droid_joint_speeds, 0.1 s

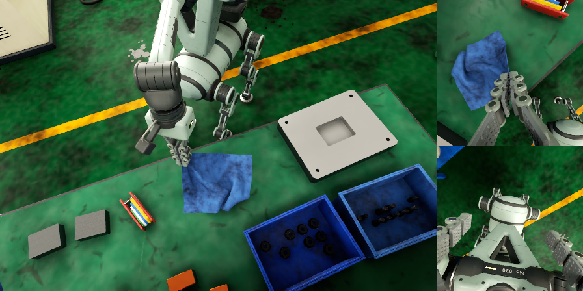R joints 146 17 -92 96 -35 98 -99, 332 28 1087, 0 0 -100, 0 -100 0, 116. L joints 121 -3 123 37 50 89 -18, 727 369 979, 17 4 -99, 18 -98 -1, 1. Torso joints 228. Camera 897 611 1544, -37 -28 -89, -44 89 -9

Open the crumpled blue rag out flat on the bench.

[0.00, 0.00, 0.00, 0.00, 0.00, 0.00, 0.00, 0.00, 0.01, -0.01, 0.00, 0.02, 0.00, 0.00, -0.01, 1.00, 0.000]
